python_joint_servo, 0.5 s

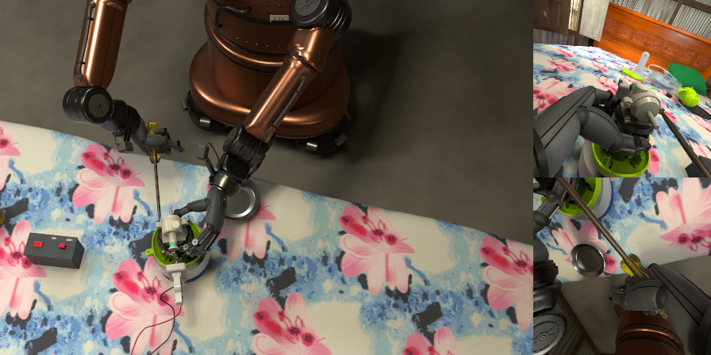R joints 8 89 3 26 10 81 60, 590 -56 159, -36 90 -26, 11 -24 -97, 0, tips 26 44 97, 17 33 55, 5 33 55, -8 28 50. L joints 10 104 35 33 -31 -20 45, 774 -5 139, 56 -76 -34, -81 -59 -1, 56, tips 14 -4 105, 17 -72 106, 3 -72 106, -11 -76 102. Torso joints 8. Camera 1172 265 1273, -44 -11 -89, -25 97 1
right.servo_j([0.136, 1.547, 0.060, 0.446, 0.182, 1.417, 1.045])
right.gripper.move(0.000)
right.move_thumb(0.026, 0.044, 0.097)
right.move_index(0.017, 0.033, 0.055)
right.move_middle(0.005, 0.033, 0.055)
right.move_ring(-0.008, 0.028, 0.050)
left.servo_j([0.170, 1.809, 0.610, 0.572, -0.540, -0.345, 0.777])
left.gripper.move(0.056)
left.move_thumb(0.014, -0.004, 0.105)
left.move_index(0.017, -0.072, 0.106)
left.move_middle(0.003, -0.072, 0.106)
left.move_ring(-0.011, -0.076, 0.102)
torso.move(0.008)

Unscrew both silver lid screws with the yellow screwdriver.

right.servo_j([0.028, 1.387, -0.063, 0.768, 0.077, 1.131, 1.126])
right.move_thumb(0.026, 0.045, 0.097)
right.move_index(0.017, 0.036, 0.049)
right.move_middle(0.005, 0.035, 0.049)
right.move_ring(-0.008, 0.032, 0.048)
left.servo_j([0.174, 1.806, 0.610, 0.584, -0.543, -0.346, 0.778])
left.gripper.move(0.041)
left.move_thumb(0.014, -0.035, 0.100)
left.move_index(0.017, -0.052, 0.103)
left.move_middle(0.004, -0.061, 0.104)
left.move_ring(-0.010, -0.071, 0.103)
